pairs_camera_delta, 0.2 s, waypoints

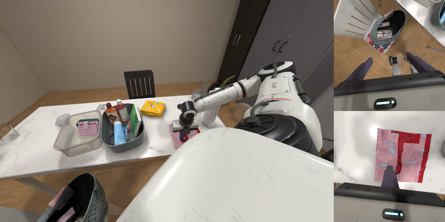R 89 164 675, -2 66 75, 99 -9 11, 0. L -383 218 159, 0 77 63, 59 -51 62, 128. Camera 1312, 0 -78 -63

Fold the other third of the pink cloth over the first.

R: position x=+23 y=+11 z=-14 rotation rx=+1.5 ry=+0.0 rz=+0.1 | L: position x=+0 y=+0 z=+0
